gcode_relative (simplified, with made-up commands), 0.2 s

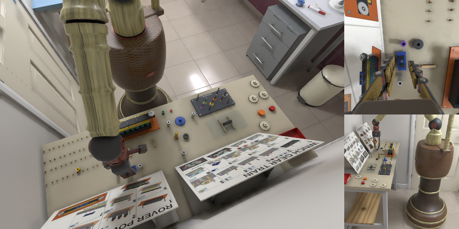R 597 -343 52, -1 0 -100, -98 21 1, 32. Base. Camera 812 -298 774, -38 29 -88, 57 82 2

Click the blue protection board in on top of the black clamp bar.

G91 G1 X0.4 Y0.1 Z-21.5
